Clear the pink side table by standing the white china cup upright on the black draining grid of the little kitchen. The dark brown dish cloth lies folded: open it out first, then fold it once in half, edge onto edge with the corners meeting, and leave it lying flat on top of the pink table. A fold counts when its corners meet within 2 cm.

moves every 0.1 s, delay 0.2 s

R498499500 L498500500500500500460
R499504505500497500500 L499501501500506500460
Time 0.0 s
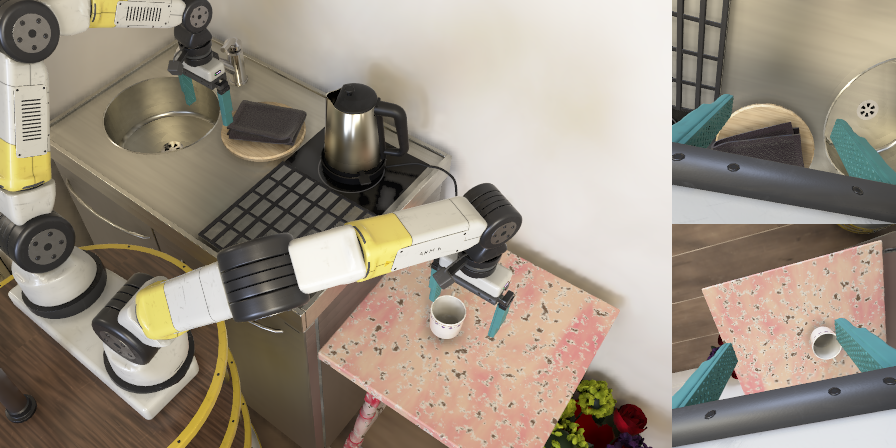C550 R560755409500600500421500562110e479676375 L428757548500600500421500561110e370658489

R500513512500492500500 L500504503500515500460
R501521518500487500500 L501506504500523500500
R501525522500484500500 L501507505500528500500
R501527524500483499500 L500508505500530499460
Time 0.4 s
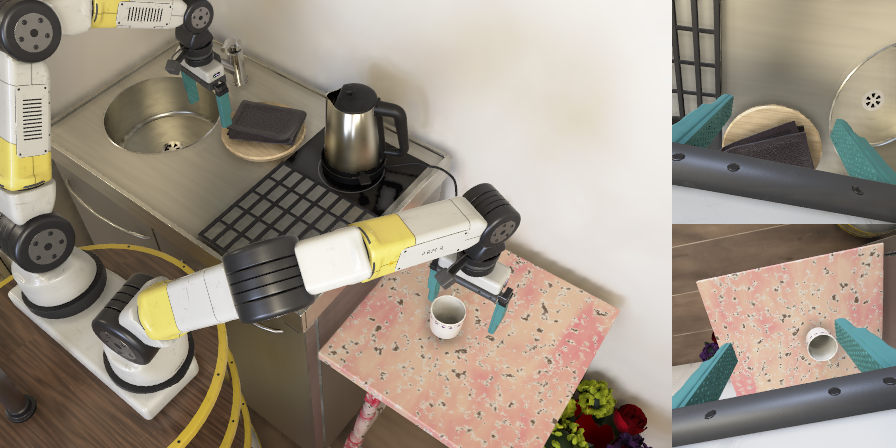C550 R560760413500600500416500555110e481678375 L429758549500600500432500573102e371658490

R501527524500483499500 L500508505500531499471
R502526525500483500500 L500507505500531500500
R502527524500483500500e520521507 L501508505500530500500
R502527524501483499500e519521506 L501508505500530500500
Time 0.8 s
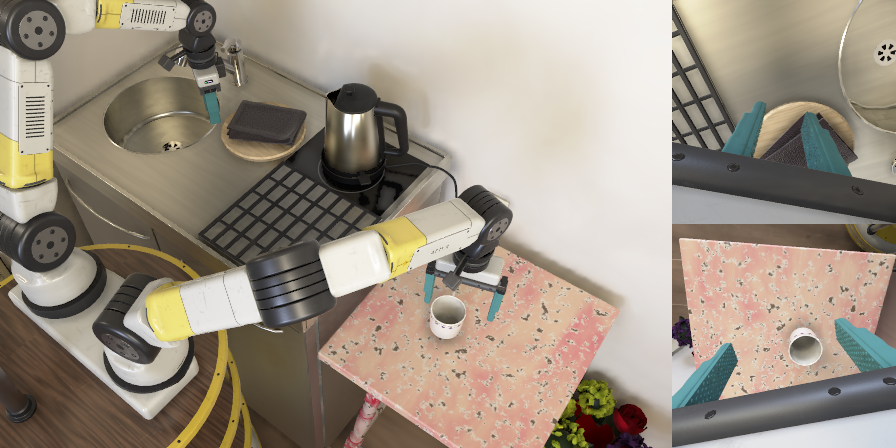C550 R561772424500600500405500531110e488684377 L429762552500600500473500596042e371660494

R501526524501483499500e518521509 L501508505500531500500
R501526524500483500500 L501509505500531500500
R502526525500483500500 L501509506500530500500
R502527525500483499500 L502509506500530499500
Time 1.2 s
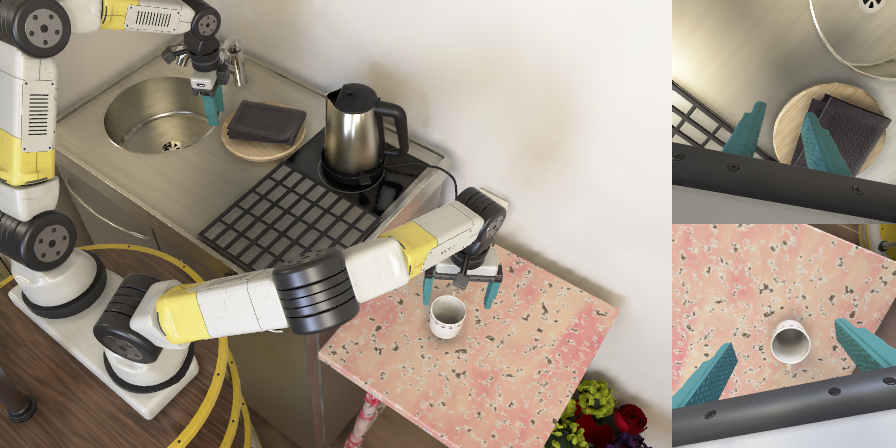C550 R563785435500600500400500504110e496693380 L431766554500600500520500598042e371662498

R501528524500483499500 L502510506500531499500
R501532523500484500500 L502510507500531500500
R502537522501485500500 L503510507500530500500
R501537515501490499500e514529510 L502510507500530500500
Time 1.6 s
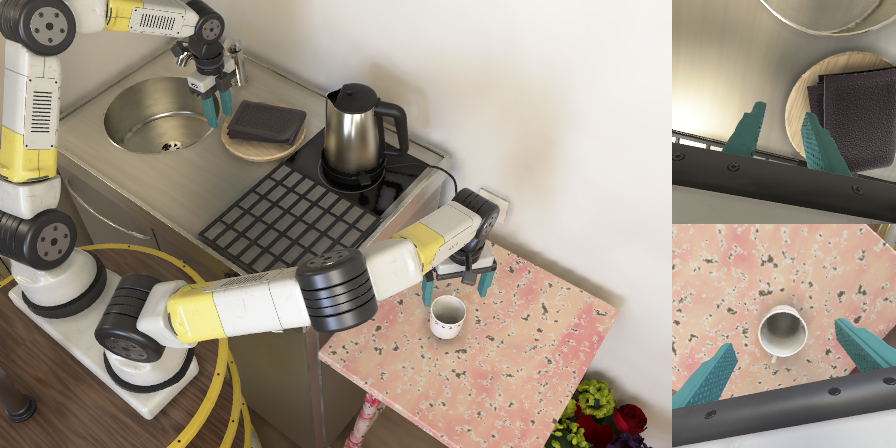C550 R564798446500600500403500478110e503702387 L432770557500600500563500578042e371665503

R499533506500496499500 L502510506500531499500
R499521501 L502510507500531499500
R498508500 L503511507500530500500
R499500499 L502511507501530500500
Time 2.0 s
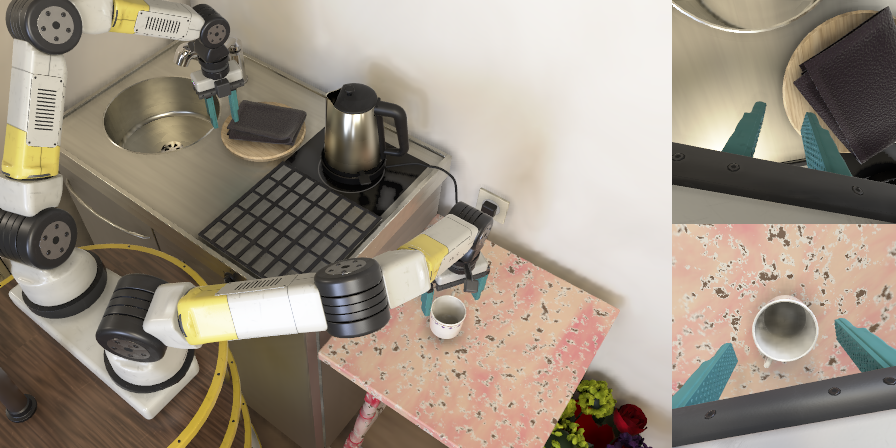C550 R565814452500600500406500466110e508713391 L434775560500600499592500540042e372669509

R499498499 L502510507501530499500
L502509506500526499500
L502507504500521500500
L500504502500513500500
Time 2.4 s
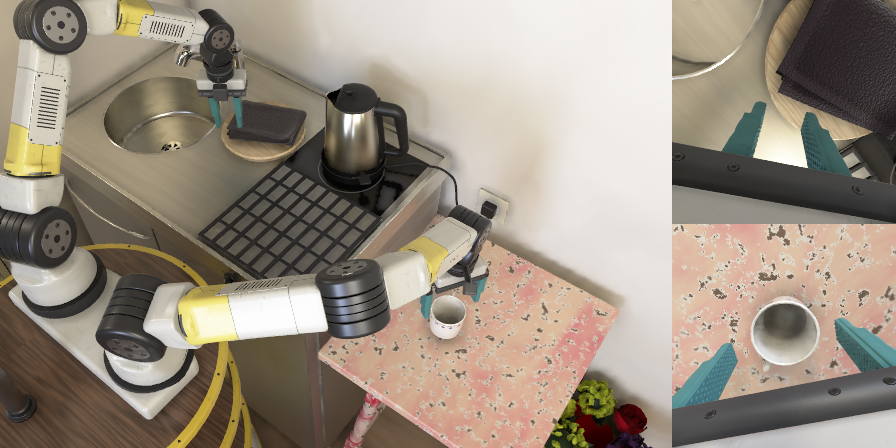C550 R565815451500600500406500466110e509714391 L436780564500600500600500495042e371674514

hold
L499500500
hold
hold
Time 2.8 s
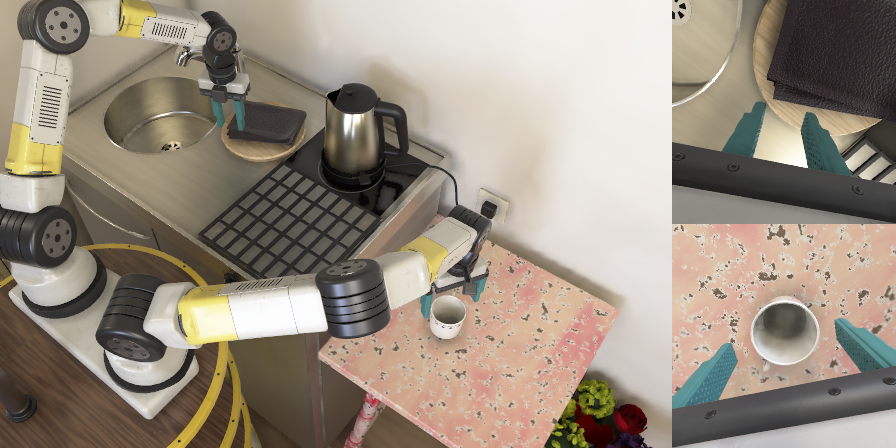C550 R565815451500600500406500466110e509714391 L436782564500600500598500479042e371676517

hold
L498499500
R498498500 L497499500
hold
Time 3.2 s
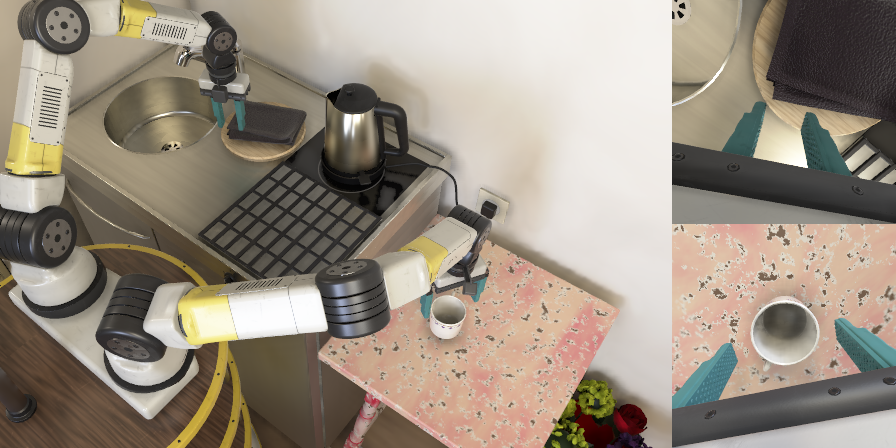C550 R565815451500600500406500466110e509714391 L436782564500600500598500479042e371676517

L498499499
hold
hold
R499513499 L501512500
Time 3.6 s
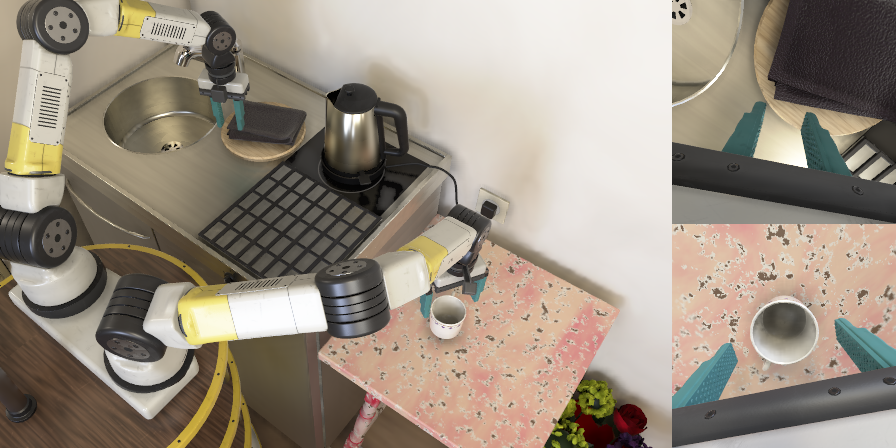C550 R565814452500600500406500466110e509714391 L436782564500600500598500480042e371676517

R499527498 L503525501500499500500
R499533498 L503525501
R499533499 L501519499500499500500
R500530498e507524503 L499515499
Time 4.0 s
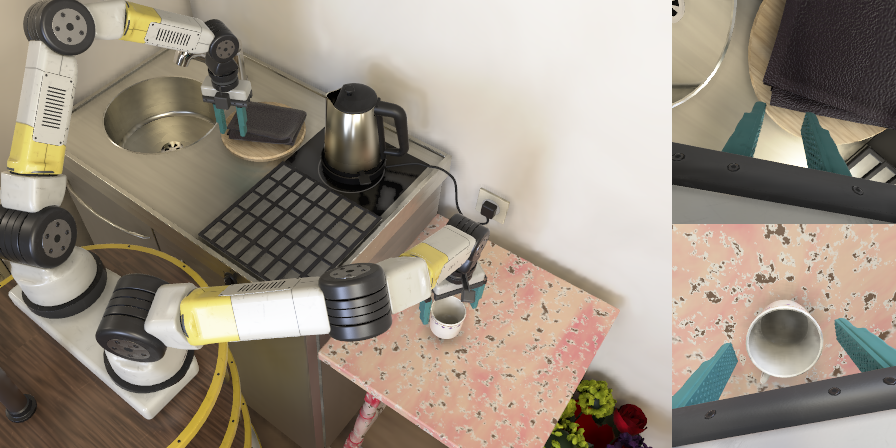C550 R565823451500600500406500466110e510717392 L437789565500600500598500480042e373679519

R500525498500500500460 L499513500500500499490
R499515499500500500460 L499508500
R498504501500500500460 L499502500501500500490
L500500499
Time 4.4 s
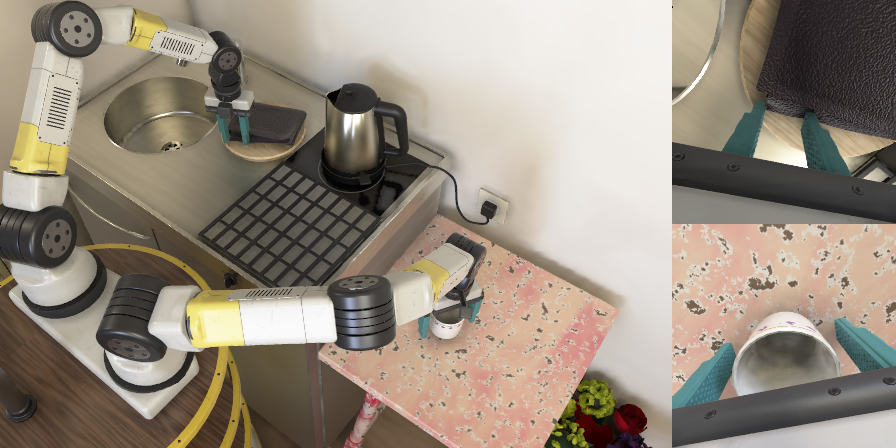C550 R565836450500600500406499466110e512726392 L437795565500600500598500481042e375682521

R499498499500500499460
R499498499500500499490 L500500500500500500490
R499498499500500500490 L500500500500500500490
R499498500500500500490 L500500499500500500490
